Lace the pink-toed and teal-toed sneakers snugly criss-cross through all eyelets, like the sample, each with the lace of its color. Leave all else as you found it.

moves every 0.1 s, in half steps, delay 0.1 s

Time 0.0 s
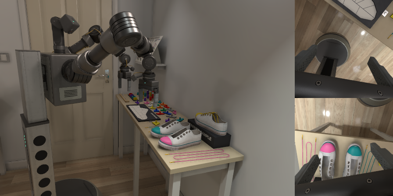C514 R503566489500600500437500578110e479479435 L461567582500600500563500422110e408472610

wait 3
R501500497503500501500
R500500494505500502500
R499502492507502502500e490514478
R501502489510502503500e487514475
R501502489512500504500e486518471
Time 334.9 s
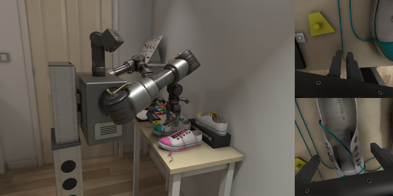C514 R544609527500600500533500406110e546511471 L510614544501600500502500400012e485520594

R499532498
R500514500
hold
R500500500
R500500500500500500497
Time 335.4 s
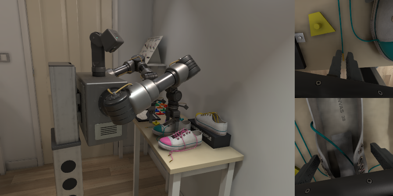C514 R543616527500600500533500406110e547516472 L510614544501600500502500400012e485520594

hold
hold
R500500500500500500497
hold
R500500500500500500497
hold
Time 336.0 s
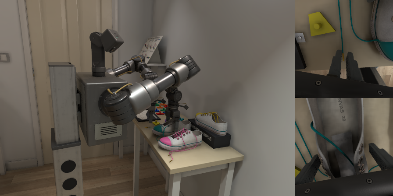C514 R543616527500600500533500406103e547516472 L510614544501600500502500400012e485520594

R499500498500500500497
hold
R500498500500500500497
hold
R500500500500500500497
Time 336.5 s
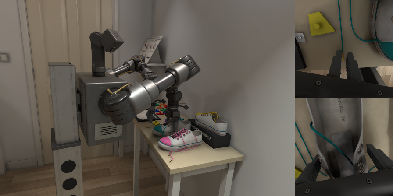C514 R543616527500600500533500406094e547516472 L510614544501600500502500400012e485520594

hold
R500500500500500500497
hold
R500500500500500500497
hold
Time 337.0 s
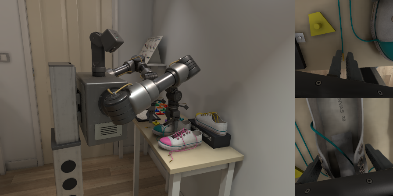C514 R543616527500600500533500406088e547516472 L510614544501600500502500400012e485520594

R499500498500500500497
hold
R500498500500500500497
hold
R500500500500500500497
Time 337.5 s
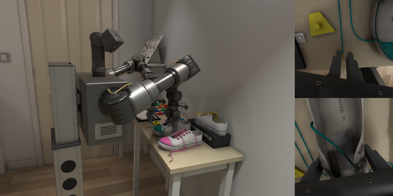C514 R543616527500600500533500406080e547516472 L510614544501600500502500400012e485520594

hold
R500500500500500500497
R500500500500500500497
R500500500500500500497
R500500500500500500497
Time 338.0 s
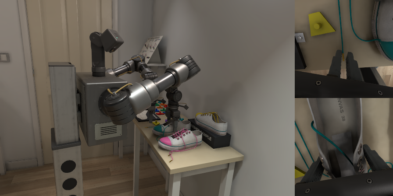C514 R543616527500600500533500406077e547516472 L510614544501600500502500400012e485520594

R500500500500500500497
R500500500500500500497
R500500500500500500497
R500500500500500500497
R500500500500500500497
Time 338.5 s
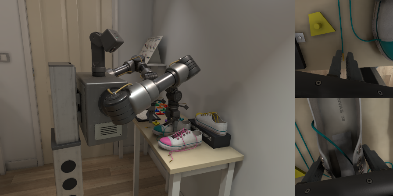C514 R543616527500600500533500406076e547516472 L510614544501600500502500400012e485520594

R500500500500500500497
R500500500500500500497
R499500498500500500497
R496500495500500500497
R492500488
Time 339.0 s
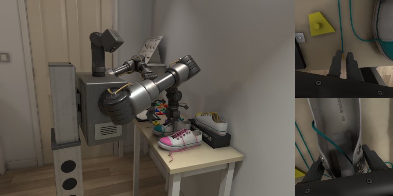C514 R543616527500600500533500406075e547516472 L510614544501600500502500400012e485520594

R487498479500502500497
R483498474
R483498474500502500500
R486498477500502500497
R490498484
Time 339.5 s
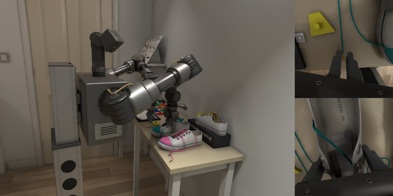C514 R540616523500600500532500405075e549515469 L510614544500600500502500400012e485520594

R494498489500502500535
hold
hold
hold
hold
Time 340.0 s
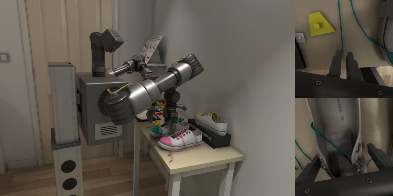C514 R539616520500600500531500405104e550514468 L510614544501600500502500400012e485520594

hold
R500494500
R500482500
R500460500
R498434501
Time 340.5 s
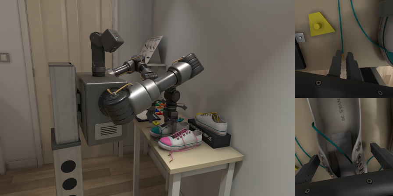C514 R539614521500600500531500405110e550513467 L510614544500600500502500400012e485520594

R498414501e478440480
R498408501e474436479
R499420498
R500444500
R500468500
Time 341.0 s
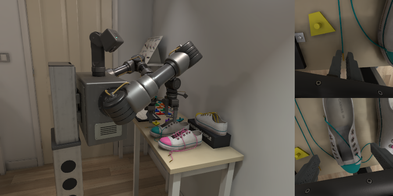C514 R539595520500600500531500405110e545501463 L510614544501600500502500400012e485520594

hold
hold
hold
R500500500500500500460 L499484504499504496503
R499500498500502500460 L500466513499508490500
R492500496500518500460 L505438526497518480500
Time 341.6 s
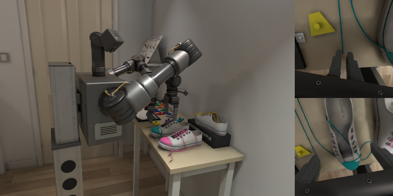C514 R539592521500600500531500405106e544499462 L510613545501600500501500400012e485519594

R485502493500538500460 L509422533495528474500
R475504488500562500460 L526430531491544473500
R470504485500578500460 L540454524486556477500
R467504484498588501463e509510497 L555478519485566480500e449526549
R470504485500590500500e508508497 L563488517485570480500e463532540
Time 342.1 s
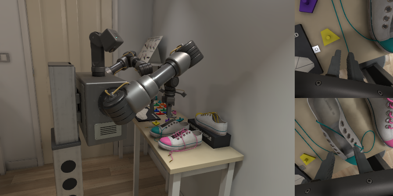C514 R535593518500600501495501400034e546501460 L515599551518598491473496404015e469514606

R467504484500590500500e508510497 L564492514483572476500e471538533
R467508484500588500500e508514499 L565494512485570474500e480542528
R466524488503588497500 L569504504484568472500e499542515
R468542492504586492500 L573514492485562474500
R472556497505578490500 L580532475483556481500
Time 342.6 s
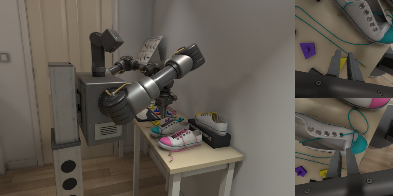C514 R527595515501600501428502430011e548504460 L530597554524591465424495435015e463523613

R477558500508566491500 L582544462482548485500
R485550501506540494500 L567542462486534490500
R495540498503518497500 L545528472491522492500
R499528498 L521512487496510495500
R497520499500500500488
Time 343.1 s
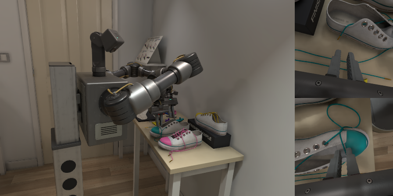C514 R523607515509600503405509469011e549512468 L547605547518583447406499467015e476533607

R498510501 L500500500
R501508502 L500500500500500500500
hold
hold
hold
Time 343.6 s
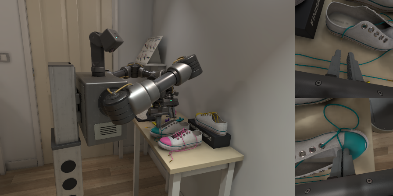C514 R522610514508600503405509469001e549514468 L548605546518582446405500468015e477534607

hold
hold
hold
hold
hold
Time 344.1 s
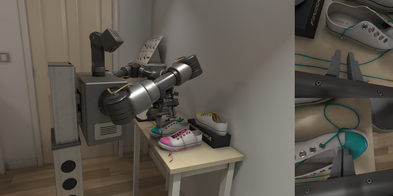C514 R522610515508600503405509469001e549514468 L548606547518582446405500468015e477534607

hold
hold
R503490503
R504476505500500500500
R503462509498500505500
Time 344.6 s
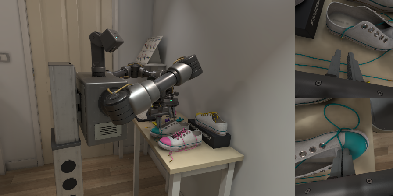C514 R522609515508600503405509469001e549514468 L548606547518582446405500468015e477534607

R506456511497500510500
R517470511496500512500e504484482
R526490508498500511500
R522516503498500507500
R513530495
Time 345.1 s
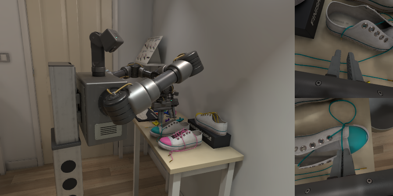C514 R525602517501600501405501469001e550510465 L548605547518582446405500468015e477534607

R504534494
R502528495500500500511
R499518496
R499508498
hold
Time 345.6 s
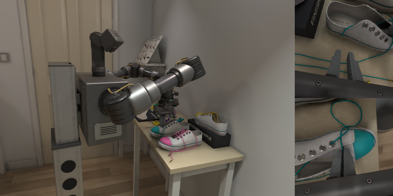C514 R527609516500600500405500469009e552515465 L548606547518582446405500468015e477534607

R500498500
R500488500
R501474497
R504450488505498502500
R510432473510496505500
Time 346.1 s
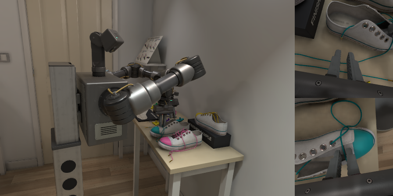C514 R527607516500600500405500469012e552514465 L548606547518582446405500468015e477534607

R523420437523492511500e544460362
R535418404536490517500e561480295
R544418381546488522500e561506238
R547418376550486523500e535534224
R545420377549486521500e501552229
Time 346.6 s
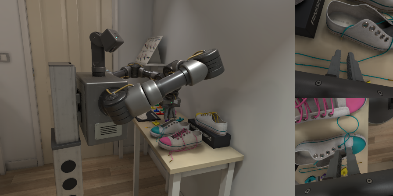C514 R533589500489597521407498462012e562508428 L548606547518582445405500468015e477534607

R541426385546486518500e473564254
R532440409537490515500
R523460437525492511500
R511480471513496506500
hold
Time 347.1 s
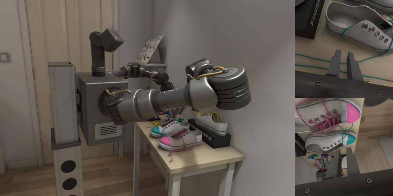C514 R542573475474582551412500453012e558521377 L548605546518582446405500468015e477534607

hold
R500500500
hold
L504508492
L511524483
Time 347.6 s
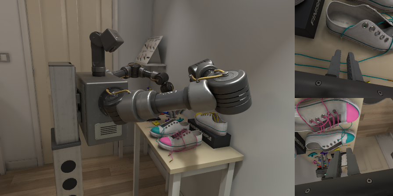C514 R543572474472581552412500453012e557522374 L548606547518582446405500468015e477534607

L520540472500498500500
L527552461
L525550462500498500500
L519542468
L510532480
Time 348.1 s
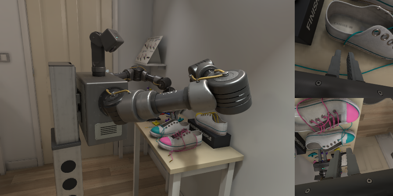C514 R543572474472581552412500453012e557522374 L552615540518582446405499467015e483540602

L505524484
L503516490
hold
hold
hold
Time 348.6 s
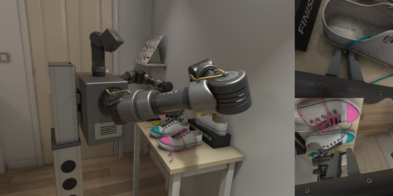C514 R543572474472581552412500453012e557522375 L554620536519582446406500467015e486544600

L497498499500500500485
hold
hold
L500500500
hold
hold
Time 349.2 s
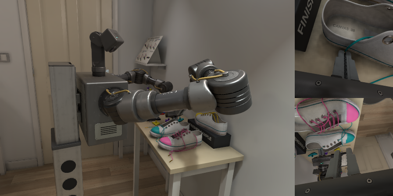C514 R543572474472581552412500453012e557522375 L554620536519582446406500467003e486544600

L499492509504502501509
L496484520510504503500e506466487
L495478535521510506500
L495478546530514507500
L497476558541520509500
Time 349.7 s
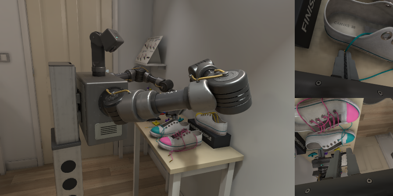C514 R543572474472581552412500453012e557522375 L553618540516585450405500470003e487538599

L497476566548526511500
L499482570552526510500
L499490566551524508500
L498498549544520506500
L500508530537516504500
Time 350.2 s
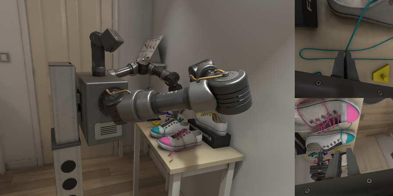C514 R543572474472581552412500453012e557522375 L553613555503599484401501489003e494522584

L501522496527508504500
L500530470518504502500
L502532461
L500530470500500500500
L502524480493498498500
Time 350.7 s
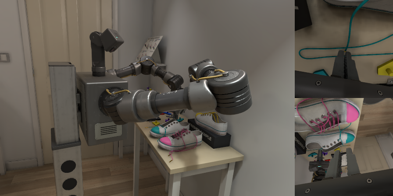C514 R543572474472581552412500453012e557522375 L553618554499600504400499496003e501522572

L499520485491500499500e500512506
L499518490494500500509
L499514492498500501510
L500508494500500500508
hold
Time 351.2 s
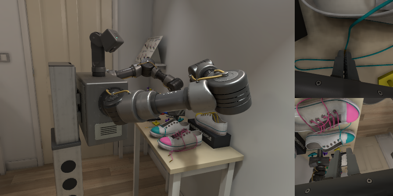C514 R543572474472581552412500453012e557522374 L553623550499600500400499496008e501525572

hold
L501496502
L499484503
L495468504500496500500
L475456500500476500500
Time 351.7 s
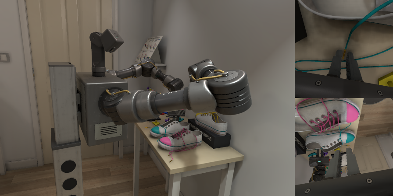C514 R543572474472581552412500453012e557522374 L553622550499600500400499496012e501525572

L450454496500450500500
L422468493500420500500e461482560
L401486487500398500500e459496567
L391498484500386500500e459506567
L389500483498382501500e461508560
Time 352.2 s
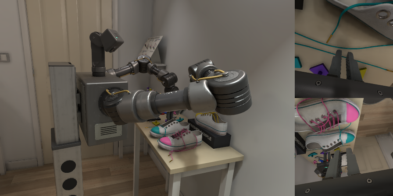C514 R543572474472581552412500453012e557522374 L540614549500600500413500450012e494520583

L386498482499382503500e464508550
L390498482499386503500e469506540
L411500486499408503500
L437500490499434503500
L468502494501466502500
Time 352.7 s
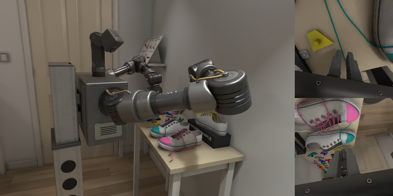C514 R543572474472581552412500453012e557522374 L514614545500600500487500401012e486521594

hold
hold
hold
L498500501
L494512502
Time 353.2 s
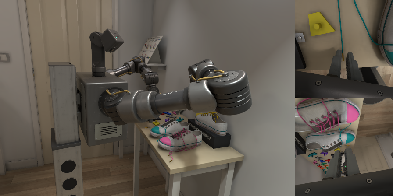C514 R543572474472581552412500453012e557522375 L511614544500600500502500400012e485522595

L486536503
L484550501
L488546502
L496530501
L500516500
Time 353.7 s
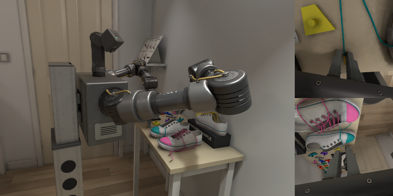C514 R543572474472581552412500453012e557522375 L508622545499600500502500400012e487528596

hold
L500502500
L500502500497500499488
hold
L500502500500500500500
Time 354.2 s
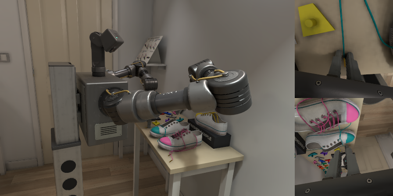C514 R543572474472581552412500453012e557522375 L508623545500600499502499400011e487530596

hold
hold
L499496498500504500500
L500488500500508500500
L500476500500516500500
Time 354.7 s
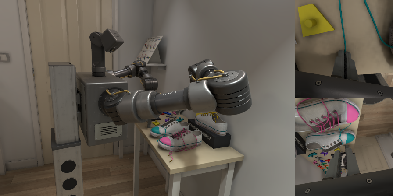C514 R543572474472581552412500453012e557522375 L508623545500600500500500400003e487529596

L500472500500520500500
L498480501500516500500
hold
L498498501
L500500500
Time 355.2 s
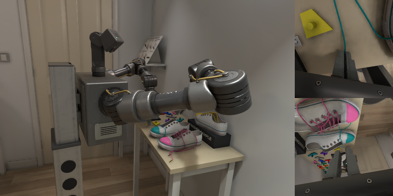C514 R543572474472581552412500453012e557522374 L508619545500600500490500401003e486526596

hold
L500492500
R501498502 L500478500e493474498
L501452502497510499500
L503424503492526496500
R498500501 L504404505487548494500
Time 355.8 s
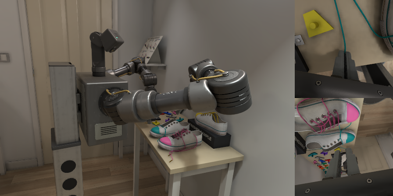C514 R543572475472581552412500453012e557522375 L508615545500600500488500401003e484522596

L507394508482572489500
L508392512480588484500
L509392514480594479500e415460542
L509392514481596475500e418462532
L510392511482596472500
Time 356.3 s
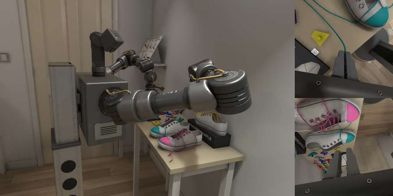C514 R543572475472581552412500453012e557522375 L510590547506599484435491425003e467510605

L510392511483594468500
L510390511485592463500
L508390512486588458500
L507386508485588455500e444476509
L506382506486584452500
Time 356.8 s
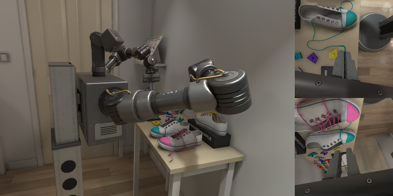C514 R543572475472581552412500453012e557522375 L512563550512592464401510492003e450504611

L506374504486582446500
L506372504486578441500
L504372505486576439500
L504372505489574436500
L505372502489570432500e470478491
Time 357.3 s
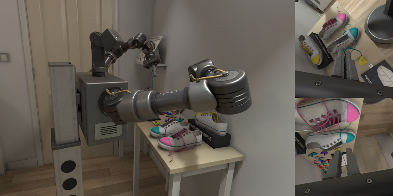C514 R543572475472581552412500453012e557522375 L513534551519579442431553549003e439499611

L505372502490566427500
L503372503489562425500
L504372505491558425500
L504378505493552424500
L505392502495540436500
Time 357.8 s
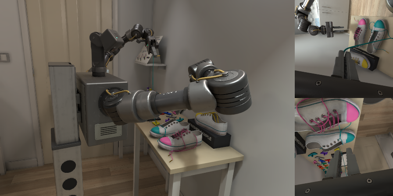C514 R543572475472581552412500453012e557522375 L514502552525560424504577563003e434494609

L502414499498526456500
L502458493504520467500
L502512482516522465500
L502568474531532454500
L502610468542544443500
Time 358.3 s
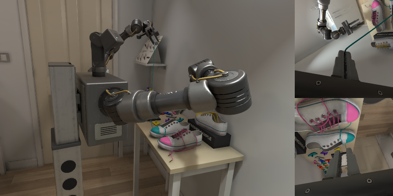C514 R543572475472581552412500453012e557522375 L514487551527552419550565558003e434491607

L500634464546552438500
L499642460548556437500
L499644465549548452500
L497646473548536473500e512468473
L498650482547522495500e529460461
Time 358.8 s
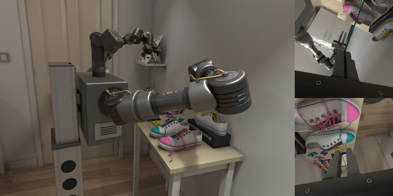C514 R543572475472581552412500453012e557522375 L515517543525568431590511543003e431491607

L497650486547510509500
L498654488548502515500
L497654491548500517500
L499652492546498518500e598476429
L501648491549496519500
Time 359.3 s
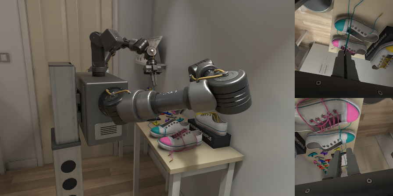C514 R543572475472581552412500453012e557522375 L514554539514591460594500534003e444483596

L509640490551490521500
L520632489557484525500
L530620488557482525500e652526338
L537608483557484525500e642548329
L537592483549490521500e624572354
